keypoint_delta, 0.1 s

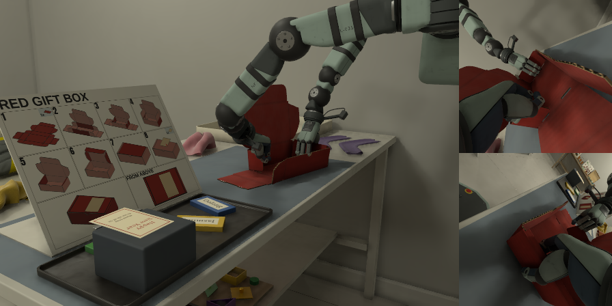R 262 323 1291, 10 98 14, -59 18 -79, 24, tips 13 21 104, 18 58 105, 4 57 106, -11 58 102. L 95 308 1167, 8 95 29, -68 26 -68, 0, tips 29 -55 86, 17 -35 53, 4 -34 53, -8 -32 49. Base. Camera 1123, 0 23 97, 100 -1 0

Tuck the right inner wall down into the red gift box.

R500500500497501497502499504t500501500i500498499m500500500r500499500 L498493506500500499500500499t500500500i500500500m500500500r501500500 B500500500
